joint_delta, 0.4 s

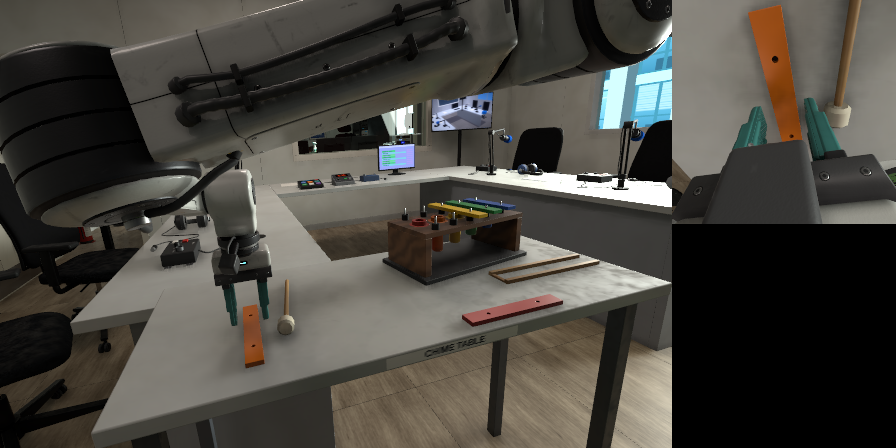R joints -71 78 105 96 -76 -77 -7, 750 154 42, 1 0 -100, -37 -93 0, 44. Torso joints 437. Base. Camera 218 346 340, 77 -59 -25, -62 -78 -6

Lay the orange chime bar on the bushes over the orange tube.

R504476514478521515509460 B500500500
